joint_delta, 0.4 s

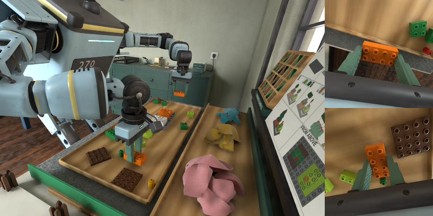R joints 89 50 -69 100 72 -91 50, 510 -288 40, 0 1 -100, -8 -100 -1, 31. L joints 123 55 -107 108 89 -76 -33, 486 284 87, 0 0 -100, -100 -7 0, 63. Torso joints 389. Base. Camera 721 -639 373, -32 86 -39, 93 37 7

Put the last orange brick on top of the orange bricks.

R522496514514518466508469 L500500500500500500500490
